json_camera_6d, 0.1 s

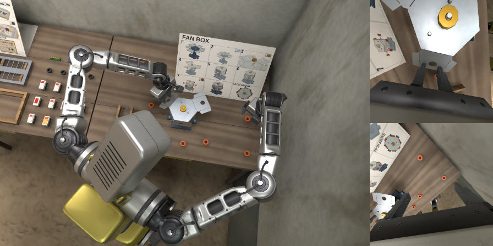R 282 -7 1188, -4 32 95, 74 65 -19, 110. L -85 -115 1344, 7 41 91, -62 73 -28, 28. Base. Camera 1353, 4 -32 -95
{"right": {"position": [0.282, -0.007, 1.188], "rotation": [0.675, -0.690, 0.261, 0.736, 0.649, -0.192], "gripper": 0.110}, "left": {"position": [-0.085, -0.115, 1.344], "rotation": [0.778, 0.549, -0.306, -0.624, 0.730, -0.277], "gripper": 0.028}, "base": [0.000, 0.000, 0.000]}

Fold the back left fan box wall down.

{"right": {"position": [0.283, -0.007, 1.189], "rotation": [0.675, -0.689, 0.263, 0.736, 0.649, -0.192], "gripper": 0.110}, "left": {"position": [-0.068, -0.096, 1.357], "rotation": [0.773, 0.555, -0.307, -0.630, 0.726, -0.274], "gripper": 0.028}, "base": [0.000, 0.000, 0.000]}
